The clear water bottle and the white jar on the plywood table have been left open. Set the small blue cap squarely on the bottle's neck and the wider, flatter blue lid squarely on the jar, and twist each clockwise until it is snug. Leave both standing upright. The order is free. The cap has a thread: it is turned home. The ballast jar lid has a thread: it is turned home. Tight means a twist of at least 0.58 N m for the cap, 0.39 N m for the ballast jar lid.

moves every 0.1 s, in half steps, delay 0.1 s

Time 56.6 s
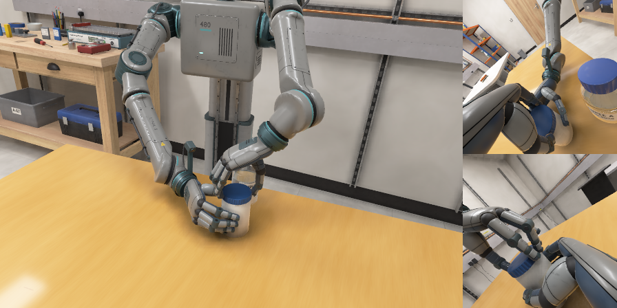C527 R508615408597518484484499401055t517511623i521581623m504581623r488582620l472577607e430561501 L507602411500600499599500486057t516487622i521415623m504414624r487418620l472411604e529509476

L504508495502580499500e501618482
Re502496499 L502508499501558498500e511596489
L501508502501530498500t498471493r500502500l500502500e511554497
Le504522499
hold
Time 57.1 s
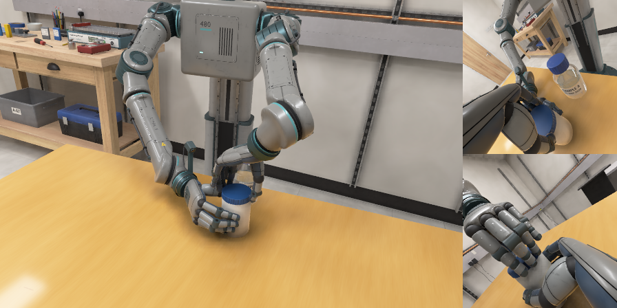C527 R508615409597517484484499401055t517511623i521581623m504581623r488582620l472577607e430561501 L508602411499600500573501431057t517487622i521415623m504414624r488418620l472414605e528533472

Lr500500499l500496499
L501502498500500500500l500494499
hold
hold
L500502500l500501500
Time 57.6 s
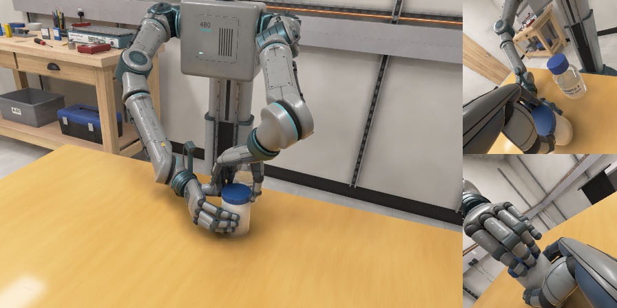C527 R508615409597517484484499401055t517511623i521581623m504581623r488582620l472577607e430561501 L508602410499600500573501431057t516487622i521415623m504414624r487418619l472409604e529534472

hold
L501500498
Lr500500501l500497499
hold
L500502500
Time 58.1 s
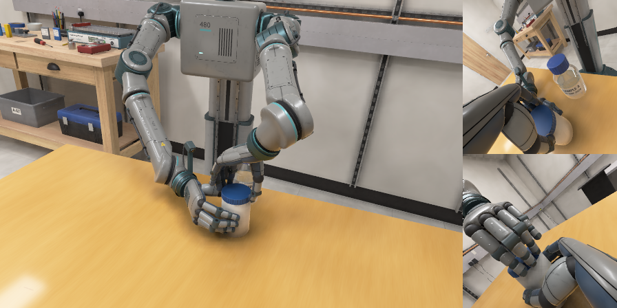C527 R508615408597517484484499401055t517511623i521581623m504581623r488582620l472577607e430561501 L508602410499600500573501431057t516487622i521415623m504414624r487417619l472410604e529534472

Lt499482497i500502500m501513498r500501500
L500506500t500497500i500501500m500502500r500500499l500501500
L500508500501502498500t500502500i500498500m500498500r500498499
Lt500503500i500496499m500496500r500495500l500498499
Lt499509500i500491499m500492500r500489500l500494497
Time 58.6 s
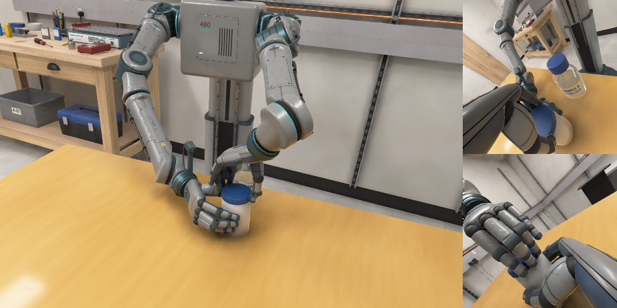C527 R508615409597517484484499401055t517511623i521581623m504581623r488582620l472577607e430561501 L508602411499600500572501431060t516489622i521415623m504413624r487417619l472408603e529534472

Lt499513499i500491498m500491499r500488500l500494497
Lt499510499i500495499m500494499l500497499
Lt500504500m500498500l500501501
L498500499500490500500r500499500
L497502503500468500500l500502501e458454509
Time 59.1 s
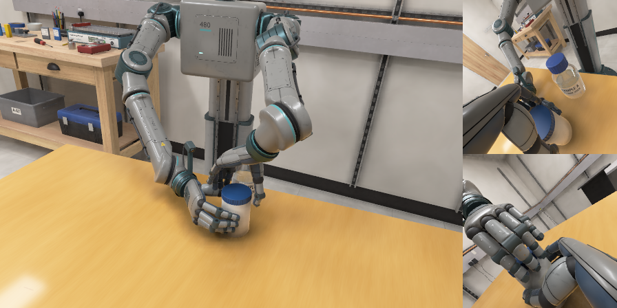C527 R508615408597517484484499401055t517511623i521581623m504581623r488582620l472577607e430561501 L508603411500600500572500431082t515501622i521405622m504404623r487404619l472403601e529535472

L495500503499444502500
L496496501498420501500
L491498502499402502500i500499500
L492498500500394500500e454416539
L492500498500394500500e481410538
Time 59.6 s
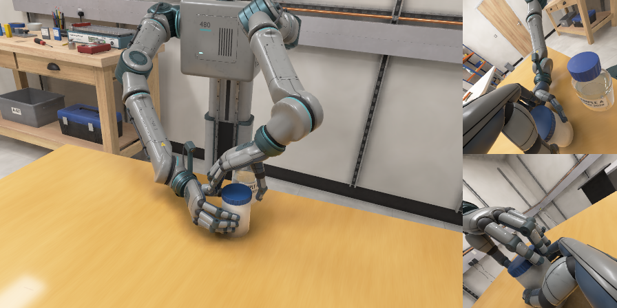C527 R508615408597517484484499401055t518511623i521581623m504581623r488581620l472577607e430561501 L507603411499600500598501482081t515501622i521405622m504404623r487404619l472404602e515518477

L492500498499394502500e497408541
L492500498498396501500e504418540
L492498498498408501500e507436535
Rt499536489l501497500 L494500498500424500500e508456525
L497500497500456500500
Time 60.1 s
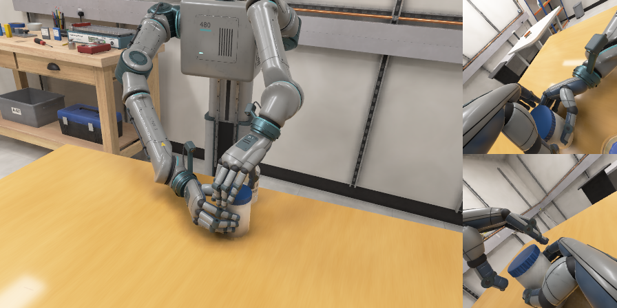C527 R508615409597517484484499401055t518511623i521581623m504581623r488581620l472577607e430561501 L505603410500600500571500570082t515501622i521405621m504404623r487404619l472404602e514497487

Rl501498500
Rr500495499l501496501
L498500499
Lt500495500i500505501m500504500r500506500l500504502
Rl500498500
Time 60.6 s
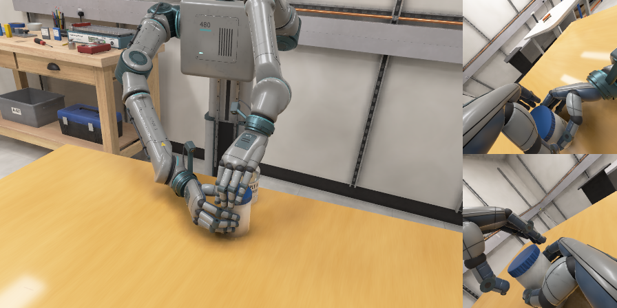C527 R508615408597517484484499401055t517511623i521581623m504581623r487581619l473577607e430561501 L505603410500600500556500583082t515501622i521405621m504404623r487404619l472404602e514494489

Lr500506500
Lt500497500i500506501m500504500r500506500l500504502
Lt500497500i500508501r500506500l500504501
Lt499497500m500504500r500506500l500504501
Lt499497500m500504500r500506500l500503501
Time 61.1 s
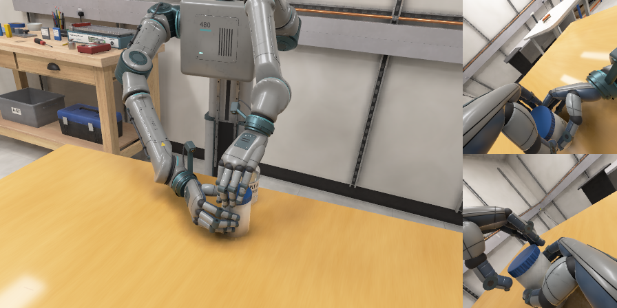C527 R508615408597517484484499401055t517511623i521581623m504581623r487581619l472577607e430561501 L505603410500600500557500582068t516495622i521413623m504410623r487413619l472411604e514494489

Lt500497500i500502500m500504500r500505500l500499500
Lt500497500i500497500m500505500r500505500l500499500
Lt500496500m500505500r500501500l500502501
Lt500495500i500501500m500501500l500506502
Lt501482498i500509500m501504499r501502500
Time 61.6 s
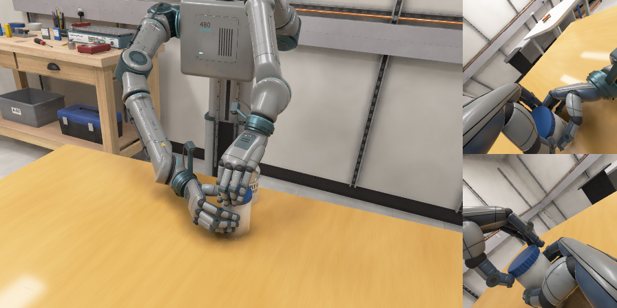C527 R508615409597517484484499401055t517511623i521581623m504581623r487581619l472577607e430561501 L505603410500600500557500582062t515492622i521414623m504415623r487419619l472412605e514494489

Lt502470494i500516500m501508498r501504500
Lt502467492i499516499m500511498r501506500
Lt502467492i499517499m500513498l500502500
hold
hold
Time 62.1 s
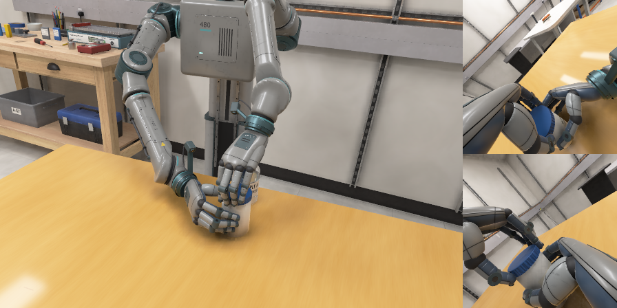C527 R508615408597517484484499401055t517511623i521581623m504581623r487581619l472577607e430561501 L505603410500600500557500582057t516488622i521418623m503414623r487419620l472418606e514494489

L499500498t501468491r500506499
hold
L499502498
hold
hold
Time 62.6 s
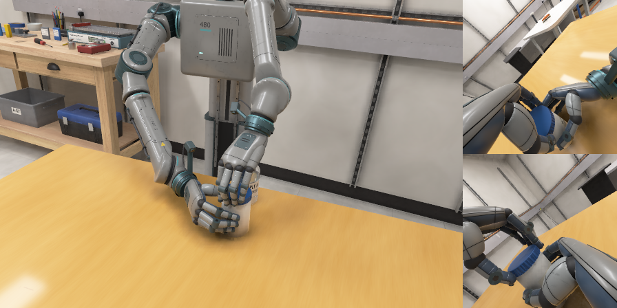C527 R508615408597517484484499401055t517511623i520581623m503581623r487581619l472577607e430561501 L505603410500600500557500582057t516488622i521418623m503415623r487419619l472420606e514494489

L501502498500526500500e540498484
L500502500500554500500
L504504501500564500500
Rt498536489 L504504501500564500500t497468491r501506500
L502504501500556500500
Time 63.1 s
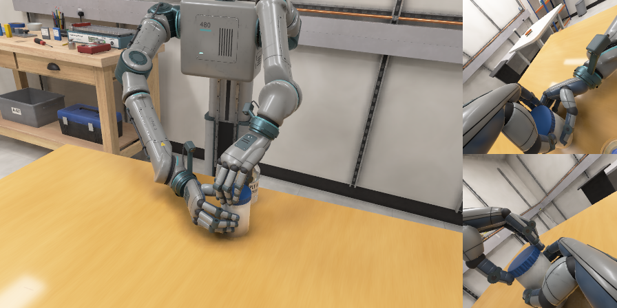C527 R508615408597517484484499401055t517511623i520581623m503581623r487581619l472577607e430561501 L505603411501600500579499561056t518488622i521418623m503415623r487419619l472420606e521496485

L502504501500544500500
L502504501499538502500
L502504501501538502500t496468491r502506499
L502504501502538501500
L502504501500536500500t493468491m502513498
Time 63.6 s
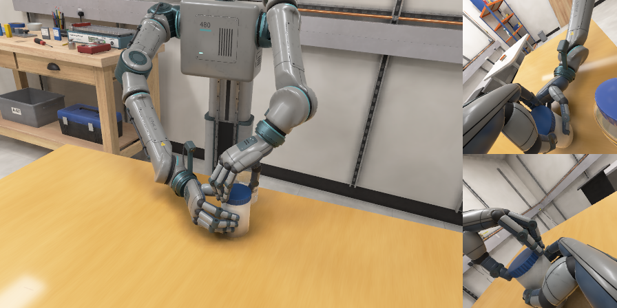C527 R508615408597517483483499401055t517511623i520581623m503580623r487581619l472577607e430561501 L506603411500600500597500524056t519488622i521418623m503415623r487420619l472420606e527501480

L502504501500528500500
L502504501500520500500t491468491m502512498
R500500500500500500500 L501500498500498500500
Lt489468490
hold
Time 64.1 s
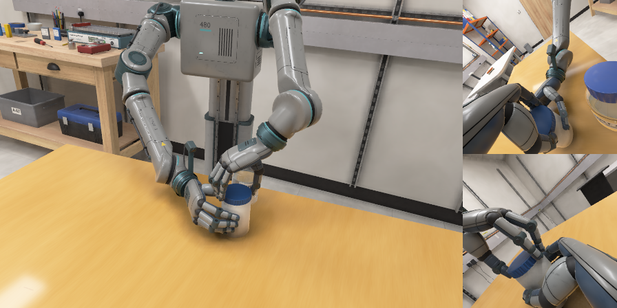C527 R508615408597518482482499402055t517511623i520581623m503580623r487581619l472577607e430561501 L506603411500600500600500508056t519488623i521418623m503415623r487420619l472420606e528505478

L500502500
R500502500
hold
L500502500500510500500t490468490
L501502498500518500500
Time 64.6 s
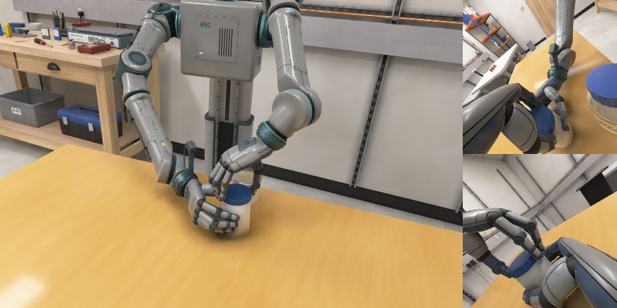C527 R508615408597518482482499402055t517511623i520581623m503580623r487581619l472576607e430561501 L506603411500600500599500510056t517487622i521418623m504415623r487419619l472420606e528504478

L501502498500522500500
L500502500500522500500
L500502500500518500500
L500502500500512500500t489468490m502513498
R500500500500500500500 L500500500500498500500
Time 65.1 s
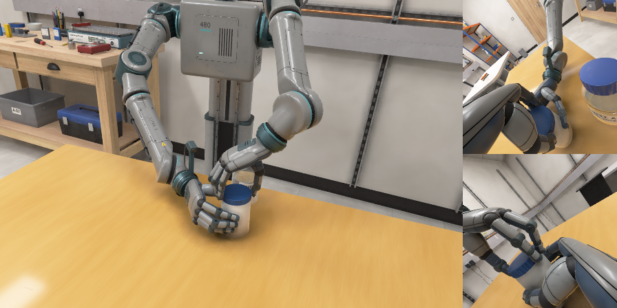C527 R508615408597518481481499402055t517511623i520580623m503580623r487581619l472576607e430561501 L506603411500600500600500496056t518487622i520418623m503415623r487420619l472420606e529507477

hold
Lt489469490i501517499
hold
hold
Rt497526494i500486499m501491499r501497500l500499500
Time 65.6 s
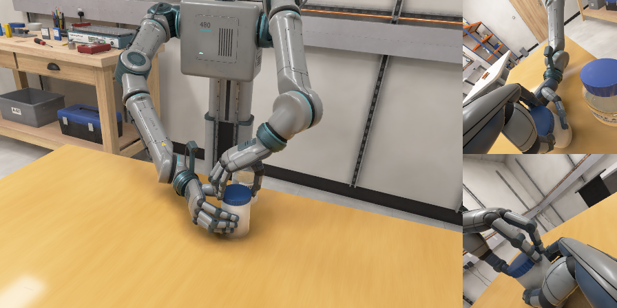C527 R508615408596518480480498402055t517510623i520580623m503580623r487581619l472576607e429562502 L506603411500600500600500499056t515487622i522419623m504414623r487419619l472420606e529507477

Rt499508499i500496500m500497500r500499500
Rt500499500i500501500m500501500r500501500l500501500
R499500502t500497500i500503500m500503500r500504500l500504499
R499500502t499495499i500505500m500506500r500506500l500507499
Rt498487498i500515498m500517500r500517500l500519494 Lt497470491i498514499r502509500
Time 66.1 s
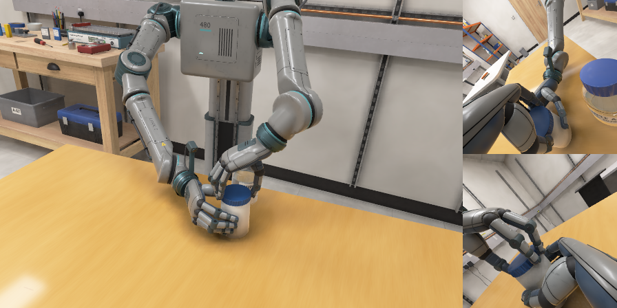C527 R508615407596518480480499402060t518508623i520583623m503582623r487583619l472578607e429562502 L507603411500600500600500498056t510487622i523420623m505414623r487416619l472420606e529507477

Rt498485498i501518496m500522499r500514500
Rt498491499i501516496m501514499r500509500l500511496 Lt504470492i498512499r502509499
Ri501505499m501504500r500505500l500506497 Lt506470492
Rt500501500i500498501m500498500r500503500
R487498501m500497500 Lt506469492i498513499m499515498
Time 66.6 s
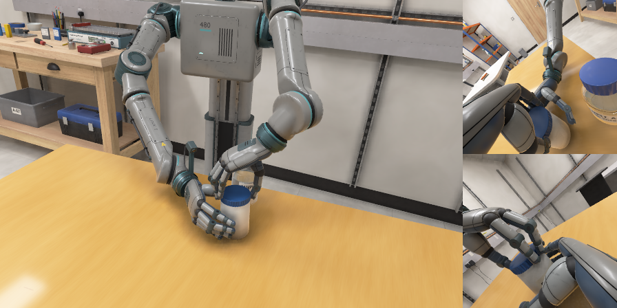C527 R508615408597518481481499402093t515494622i521604619m504603622r487599619l472596601e430561501 L506603411500600500600500497055t507487622i522420623m505413623r488415619l472420606e529507477

R444488510502500501500
R402474519502500499500 L500498500t506469492r501509500
R387452521 L500490500
R404442519 L511482499500498500500
R445458512500498500500 L550482499500490500500
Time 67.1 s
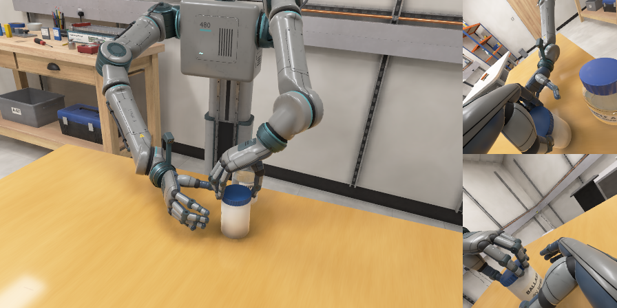C527 R491609411597517481481500402090t515495622i521600620m504600622r487601619l472599600e413555504 L506602411500600500600500497056t513488622i522420623m504414623r488417619l472420606e529507477

L590488497500484500500
R504498501 L609496496500482500500
L611500495500480500500e557494497
L609500494500480500500e559500497
L607500496500480500500t502468491i498514499m500513498e556504499
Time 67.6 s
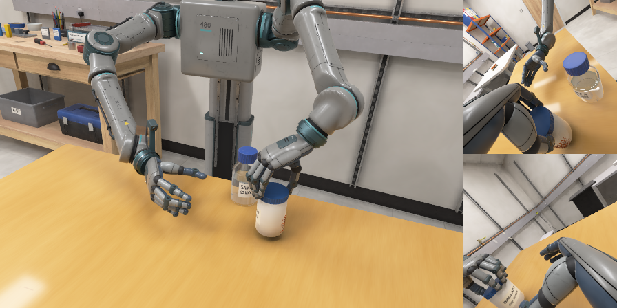C527 R484604412597518482481500402090t515495622i521600620m504600622r487601619l472599600e406550506 L529600410500600500599500511056t514488623i522420623m504414623r488418619l472420606e539503477

L611502497500480500500
L611502497500480500500
L609502496500482500500
L609500494501482498500
L607500496501480498500
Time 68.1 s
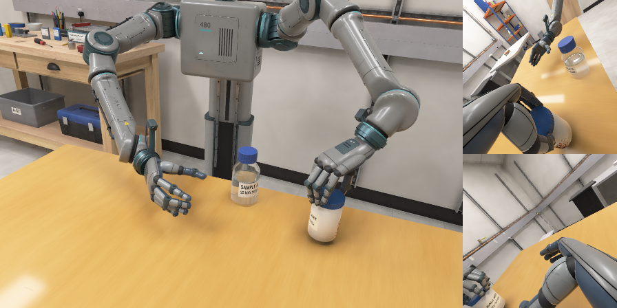C527 R484604412597518482481500402090t515495622i521600620m504600622r487601619l472599600e406550506 L558600408499600500596501529056t515487622i521419623m504414623r487418619l472420606e553506477

L604502497500480500500e557528505
L590510497500484500500e545534504
L567516497500488500500e521538498
L536516497
L509512498
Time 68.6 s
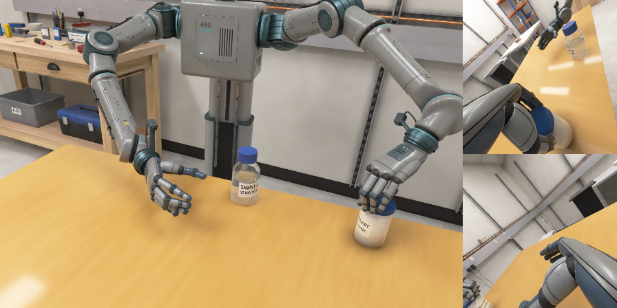C527 R484604412597518482481500402090t515495622i521600620m504600622r487601619l472599600e406550506 L583602407499600501590500543056t515487622i521419623m504414623r487418619l472420606e565515477

hold
L500508500
hold
R501502498
hold
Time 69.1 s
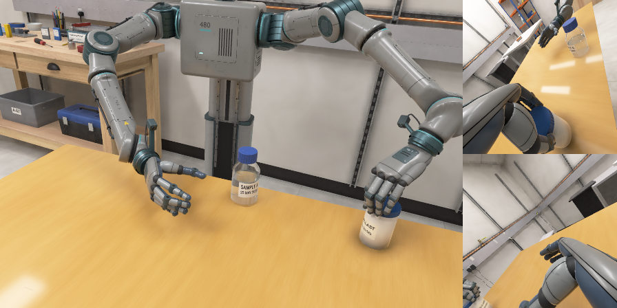C527 R484604413597517482481500402090t515495622i521600620m504600622r487601619l472599600e406550506 L584603407499600500590501544055t516487622i521419623m503414623r487418619l472420606e566517477

hold
R501502496
hold
R501502498
hold
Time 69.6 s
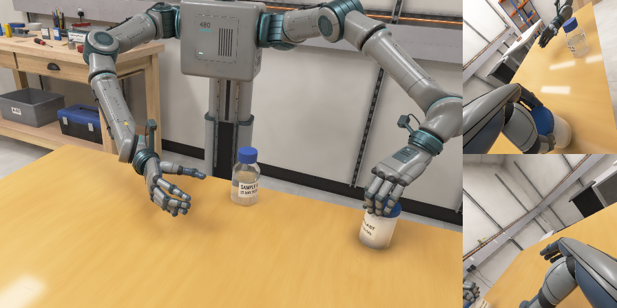C527 R484604412597517482481500402090t515495622i521600620m504600622r487601619l472599600e406550506 L584603407499600500590501544055t516487622i521419623m503414623r487418619l472420606e566517477

hold
R501502498 L501500498500500500500
hold
hold
hold
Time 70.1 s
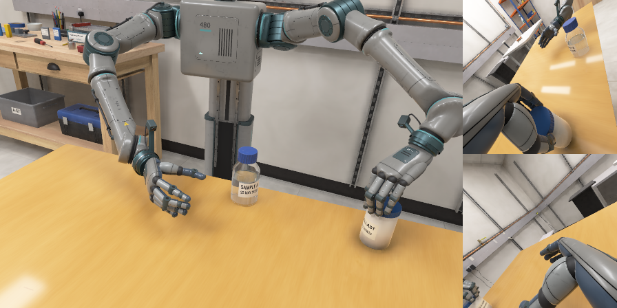C527 R484604412597517482481500402090t515495622i521600620m504600622r487601619l472599600e406550506 L585602407499600500590501544055t516487622i521419623m503414623r487418619l472420606e566517477

hold
L500504500t499482497i499508500m501507500r501504500
L498506499t500498500i500501500m500501500r500501500
L498506501t500502500i500498500m500498500r500498500l500498500
L500506500502500499500t500504500i500496500m500496500r500496500l501496499
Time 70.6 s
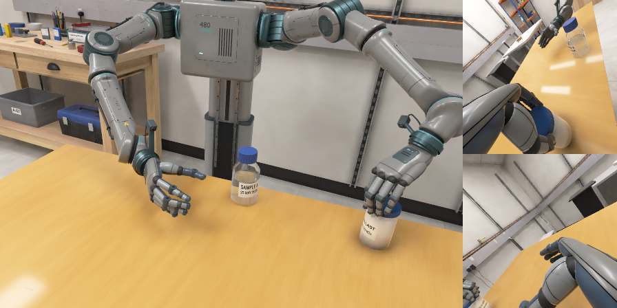C527 R484604412597517482481500402090t515495622i521600620m504600622r487601619l472599600e406550506 L584603407499600499590501544057t516488623i521419623m504414623r487418620l472420606e566517477

L500506500t500510499i500490499m500491500r500489500l501489497
Lt499519498i500482496m500485499r500485500l500481493
Lt499513499i500487497m500490499r500489500l499485494
L500498500t499506500m500495500r500493500l499492496
Lr500496500l500499500
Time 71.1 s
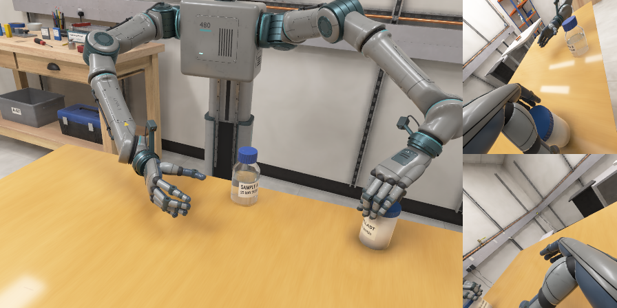C527 R484604412597517482481500402090t515495622i521600620m504600622r487601619l472599600e406550506 L584604407500600500590500544089t515505621i522402621m504400623r487403620l472402600e565517477

hold
L500488500500498500500
L500462500500496500500
L500430500498492499500
L499406502498486499500
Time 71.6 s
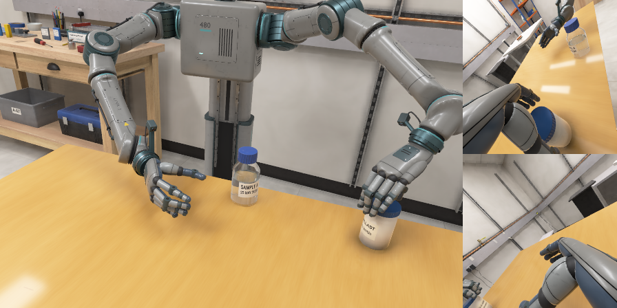C527 R484604412597517482481500402090t515495622i521600620m504600622r487601619l472599600e406550506 L585600407500600500589500545090t515506622i522401620m504400623r487399620l472401600e565515477

L499402502500484500500
L499424502502486501500
L500454500502492501500
L501480498
hold
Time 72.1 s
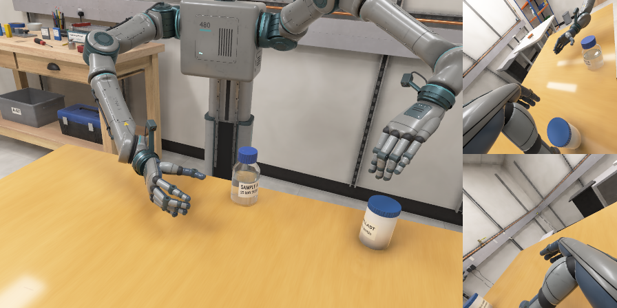C527 R484604412597517482481500402090t515495622i521600620m504600622r487601619l472599600e406550506 L584579407500600500583500555090t515506622i522401620m504400623r487399620l472401600e560501481

hold
hold
hold
hold
hold
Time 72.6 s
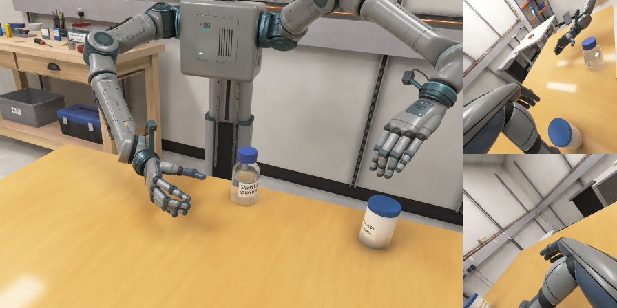C527 R484604412597517482481500402090t515495622i521600620m504600622r487601619l472599600e406550506 L584578407500600500583500555090t515506622i522401620m504400623r487399620l472401600e560501481

hold
hold
hold
hold
hold
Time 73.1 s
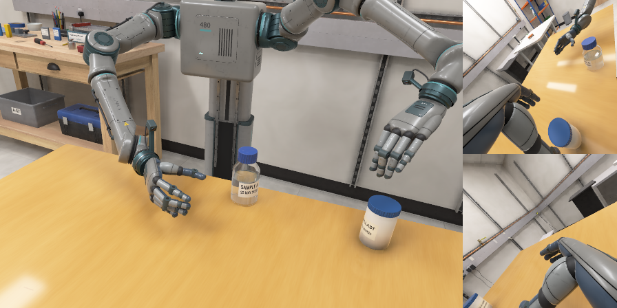C527 R484604412597517482481500402090t515495622i521600620m504600622r487601619l472599600e406550506 L584578407500600500583500555090t515506622i522401620m504400623r487399620l472401600e560501481

hold
hold
hold
hold
hold
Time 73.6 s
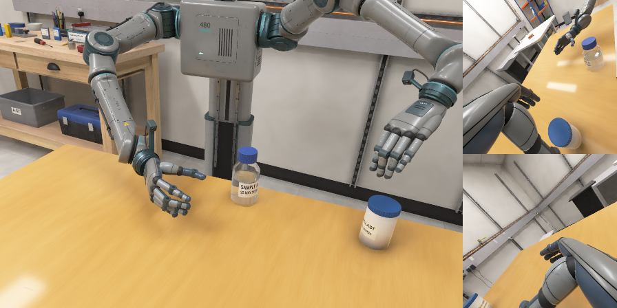C527 R484604412597517482481500402090t515495622i521600620m504600622r487601619l472599600e406550506 L584579407500600500583500555090t515506622i522401620m504400623r487399620l472401600e560501481

hold
hold
hold
hold
hold
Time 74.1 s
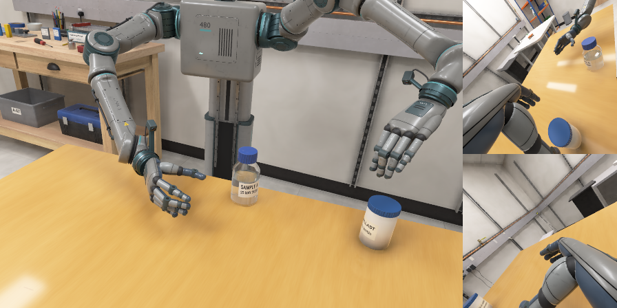C527 R484604412597517482481500402090t515495622i521600620m504600622r487601619l472599600e406550506 L584579407500600500583500555090t515506622i522401620m504400623r487399620l472401600e560501481

done
